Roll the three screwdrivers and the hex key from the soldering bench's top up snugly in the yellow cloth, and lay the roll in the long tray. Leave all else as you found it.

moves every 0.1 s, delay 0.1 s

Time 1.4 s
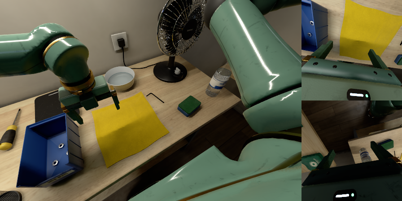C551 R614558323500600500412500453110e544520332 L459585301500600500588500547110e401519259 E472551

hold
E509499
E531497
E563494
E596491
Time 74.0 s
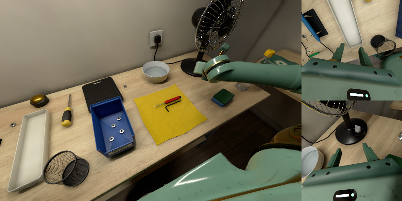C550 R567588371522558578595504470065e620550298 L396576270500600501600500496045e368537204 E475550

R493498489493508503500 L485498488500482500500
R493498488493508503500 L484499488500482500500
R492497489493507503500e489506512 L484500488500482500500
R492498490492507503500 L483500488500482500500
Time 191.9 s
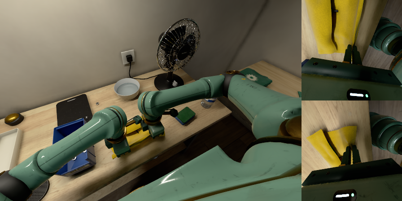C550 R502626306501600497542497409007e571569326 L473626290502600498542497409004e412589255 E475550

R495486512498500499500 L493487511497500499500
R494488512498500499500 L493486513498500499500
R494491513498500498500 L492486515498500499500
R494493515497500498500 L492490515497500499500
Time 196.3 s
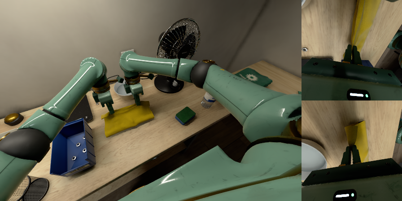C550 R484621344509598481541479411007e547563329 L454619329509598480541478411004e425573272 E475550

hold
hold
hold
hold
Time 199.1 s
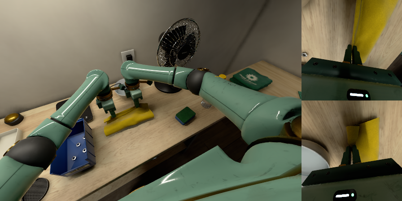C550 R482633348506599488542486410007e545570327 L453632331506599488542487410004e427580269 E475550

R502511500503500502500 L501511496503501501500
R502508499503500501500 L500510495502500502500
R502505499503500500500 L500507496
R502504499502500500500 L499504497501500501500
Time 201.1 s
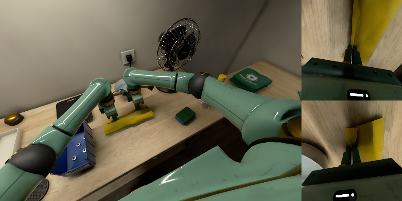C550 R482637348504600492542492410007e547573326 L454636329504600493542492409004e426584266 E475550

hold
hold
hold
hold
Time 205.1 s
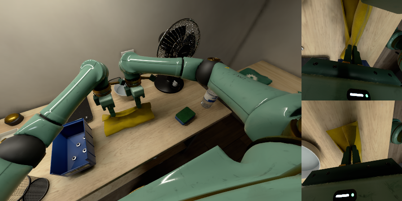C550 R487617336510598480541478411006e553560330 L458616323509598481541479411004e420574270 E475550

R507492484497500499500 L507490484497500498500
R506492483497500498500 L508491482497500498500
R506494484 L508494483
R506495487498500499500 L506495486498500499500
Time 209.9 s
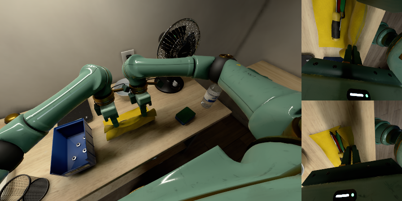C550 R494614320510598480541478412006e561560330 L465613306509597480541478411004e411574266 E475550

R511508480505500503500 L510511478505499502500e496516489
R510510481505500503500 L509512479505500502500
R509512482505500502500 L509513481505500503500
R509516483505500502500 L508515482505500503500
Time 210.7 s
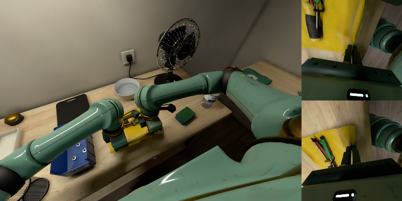C550 R502627305503600495542495409006e570569326 L473627290502600495542495410004e411587256 E475550

R505521488504500502500 L506521487504500502500
R504519490 L505520489503500501500
R503516492501500501500 L504518493e507516486
R502512495 L502513496
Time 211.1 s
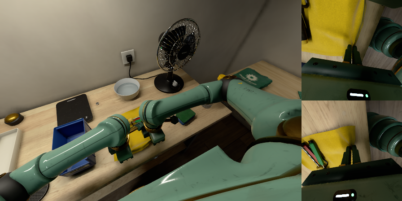C550 R503635300501600499542499409006e572575323 L475636286501600499542499409004e413594250 E475550

R502508497 L501509498
R501505499
hold
hold
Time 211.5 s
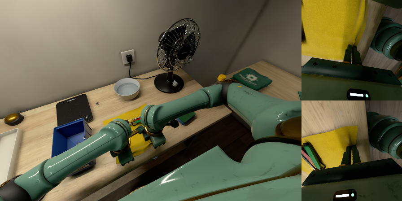C550 R504638300500600499542499409006e573577321 L475638285501600500542499409004e414596248 E475550

hold
R500499498501500500500 L501500497500500501500
R500500497 L502501494
R501501497 L503501494
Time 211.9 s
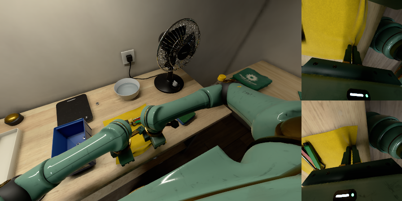C550 R504638299500600500542500409006e572577321 L476638284500600500542500409004e414596248 E475550

R502501497500500500510 L503501494500500500514
R502500496 L503500495500500500512
R501500495500500500522 L503499496500500500510
R502499495 L503499496
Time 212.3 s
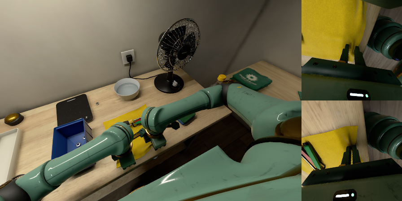C550 R504638298500600500542500409006e573578321 L477639282500600500542500409029e414596248 E475550

R502498494500500500526 L502498495500500500503
R502498496 L502497496
R501498498 L502496498
hold
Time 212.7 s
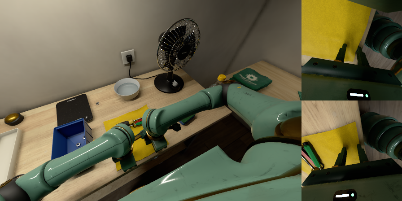C550 R505638296500600501542500409032e573577321 L478638280500600500542500409032e414596249 E475550

R500499500
hold
hold
R500492500e499498501 L498493501
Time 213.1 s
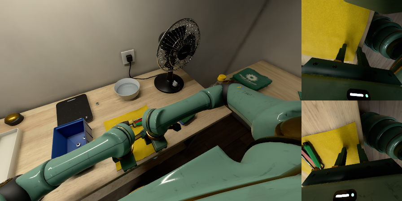C550 R505637296500600500542500409032e573577321 L478637280500600500542500409032e414596249 E475550

R499483501 L497486504501500500500
R498478505 L496481510
R496476510500500499500 L493478515e496486512
R492479519 L486479519
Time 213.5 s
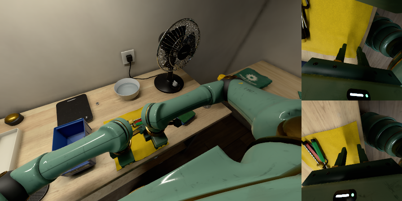C550 R504629298500600501542500409032e572572324 L476630285500600501542501409032e412591253 E475550

R489483528 L479481523
R487488535 L475485528
R485491539 L475488533e494491505
R484494539 L478492535
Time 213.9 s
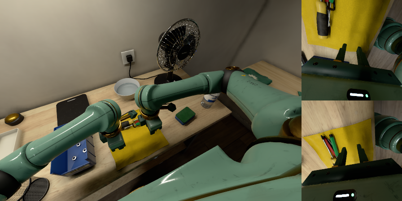C550 R499623313501600500542500409032e569567327 L466623297500600500542500409032e408585256 E475550

R484497537 L482496535
R483499536e486502501 L483498536
R482501534 L483500536
R482503534 L483503535e514502507
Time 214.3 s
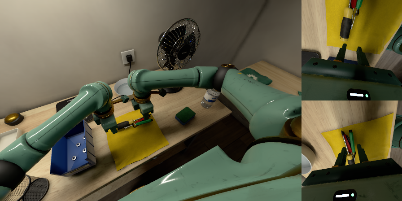C550 R491622329501600500542499409032e563566328 L458622313500600500542500409032e411583260 E475550

R484505533 L484506533
R487509527 L486510527
R490512521 L488512521
R492511516 L491512515
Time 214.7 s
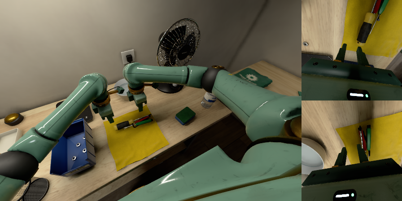C550 R485626342501600500542499409032e556568328 L451626325500600499542499409032e417583263 E475550

R494508511 L494509510
R497504506 L498505505
hold
hold
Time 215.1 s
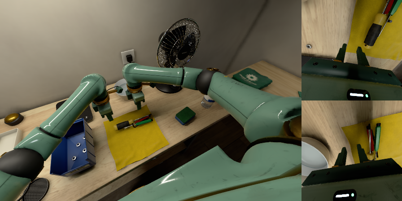C550 R483628345501600500542500409032e553569327 L450628328500600500542500409032e419583263 E475550

R501500499
hold
hold
R502503497 L500503498
R503507494 L500508496
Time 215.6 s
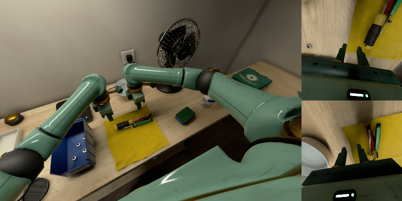C550 R484628345501600500542500409032e554570327 L450629328500600500542500409032e419584263 E475550

R503511493500500501500 L500512495
R503513493 L500515496
R502515495 L501516498
R500515498 L501514500
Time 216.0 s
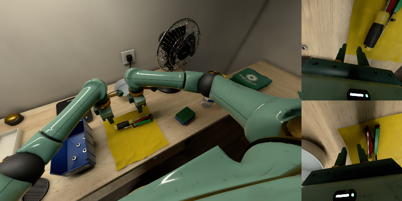C550 R485634342500600500542500409032e555573326 L450634327500600500543500409032e419587261 E475550

R500512499 L501512500500501500500
R500508499 L501508499
L501503499
hold
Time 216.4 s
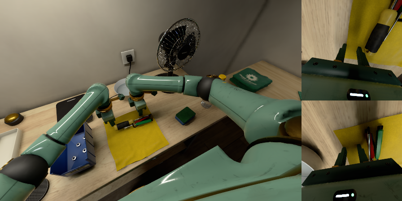C550 R485639342500600500542500409032e555575325 L450639327500600500542500409032e420588261 E475550

R501500500
R501500500
hold
hold
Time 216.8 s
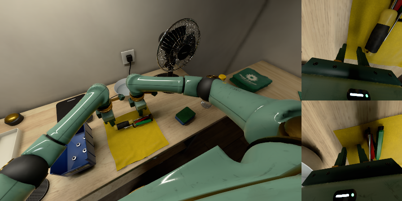C550 R485639342500600500542500409032e555575325 L450639327500600500542500409032e420588261 E475550

R500500500 L500501499
R501501500499500500500 L500502498500499499500
R501502500 L500502497
R500503500
R500503500
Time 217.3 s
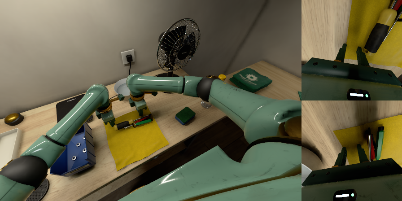C550 R485639343500600499542500409032e555575325 L450639326501600501542500409032e420588260 E475550

L499503499
R500503500500500500496 L499503499499500500496
hold
R500502500
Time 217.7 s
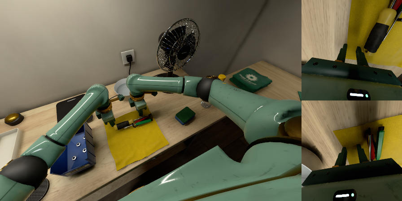C550 R485639343500600500542500409029e555575325 L450639326501600500542500409028e420588260 E475550

R500502500500500500497
R500503500500500500495 L499503500500500501496
hold
L499502500500500500497
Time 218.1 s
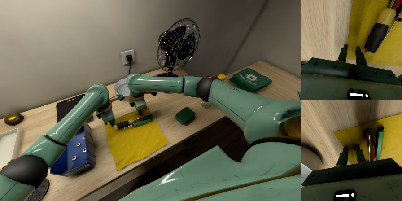C550 R485639343500600500542500409024e555575325 L450639326500600500542500409025e420588261 E475550

hold
R501502499500500499496 L499503500500500500497
hold
R500503500500500500500
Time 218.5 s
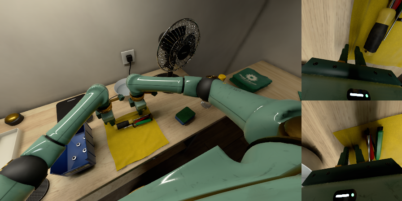C550 R485639343500600500542500409020e555575325 L450639326501600500542500409019e420588260 E475550

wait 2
L499502500
L499502500500500501504
L499503500
L500503499500500500497
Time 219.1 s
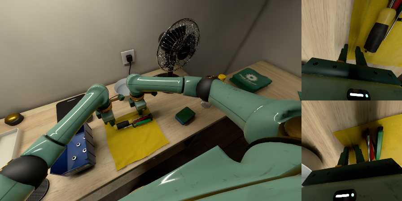C550 R485639343500600500542500409020e555575325 L450639326500600500542500409023e420588261 E475550

hold
hold
L499503500500500500497
hold
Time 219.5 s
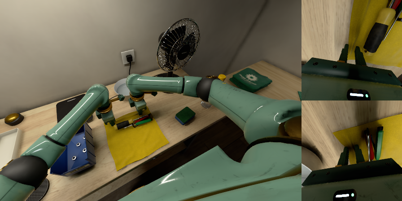C550 R485639343500600500542500409020e555575325 L450639326501600500542500409018e420588260 E475550

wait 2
L499502500
hold
L499503500500500500505
hold
L499503500500499501497
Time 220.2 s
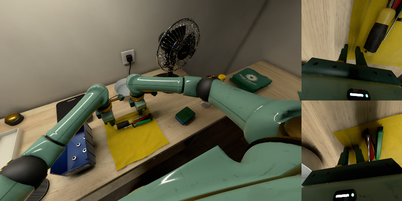C550 R485639343500600500542500409020e555575325 L450639326501600500542500409023e420588260 E475550

hold
L499503499499500500500
hold
L499503500500500500500
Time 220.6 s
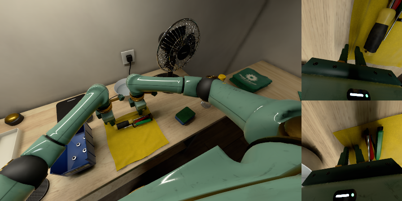C550 R485639343500600500542500409020e555575325 L450639326501600500543500409020e420588261 E475550

hold
hold
L499502500
hold
L499503500
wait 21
R500503500500500500496 L499502500500500500496
hold
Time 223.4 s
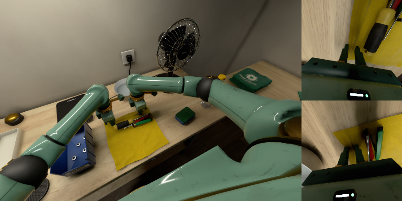C550 R485639343500600500542500409017e555575325 L450639326501600500543500409017e420588261 E475550

R501503500500500500497 L499503500
hold
R500502500500500500497 L499503500500500501496
R500503500
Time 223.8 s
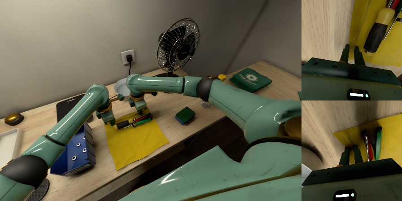C550 R485639343500600500542500409012e555575325 L450639326501600500542500409013e420588261 E475550

hold
hold
R501503500500500500496 L499502500500500500496
hold
L499503500500500500497
